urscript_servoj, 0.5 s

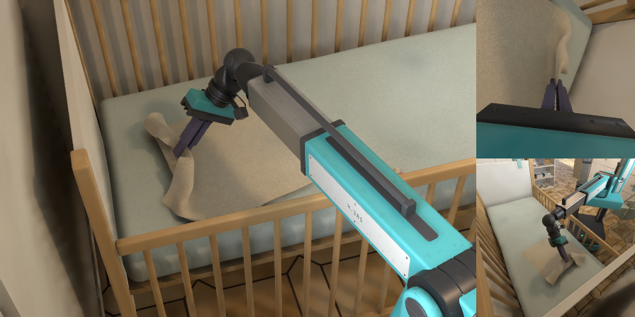R joints 29 86 197 38 -83 3, 772 -216 66, 36 50 -79, 46 64 62, 5. Torso joints 335. Camera -7 692 1350, 37 -55 -74, -86 -51 -5
servoj([0.5098, 1.5044, 0.197, 0.6637, -1.4451, 0.0456])
rq_move(245)
set_torso([0.335])

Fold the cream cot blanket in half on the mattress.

servoj([0.6809, 1.4859, 0.198, 0.7879, -1.5568, -0.1053])
rq_move(255)
